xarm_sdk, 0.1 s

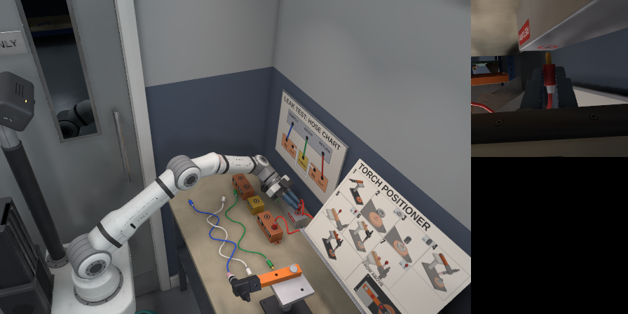R 836 72 928, 49 -77 -41, 84 54 -2, 14. Camera 261 -825 1975, 25 74 -62, 95 -30 4
arm.set_servo_cartesian([835.5, 72.5, 928.1, -177.5, 65.7, 125.2])
arm.set_gripper_position(110)

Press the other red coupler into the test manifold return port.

arm.set_servo_cartesian([835.9, 71.5, 918.7, -177.5, 65.7, 125.3])
arm.set_gripper_position(0)
